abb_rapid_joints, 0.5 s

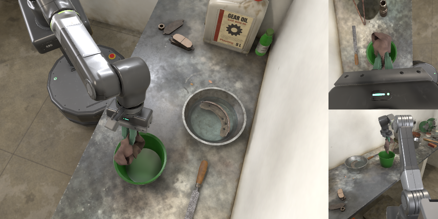R joints -7 57 34 162 -74 53, 804 84 1021, 27 -27 -92, -69 -72 1, 7. Torso joints 455. Camera 1070 88 1738, -39 16 -91, 43 90 -3
MoveAbsJ [-6.9,57.3,34.3,161.7,-74.4,53.3], vmax, fine, tool0;
g_MoveTo 7.4;
Set_torso [455.0];

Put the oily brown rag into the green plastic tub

MoveAbsJ [-6.0,60.0,29.2,161.9,-76.1,52.8], vmax, fine, tool0;
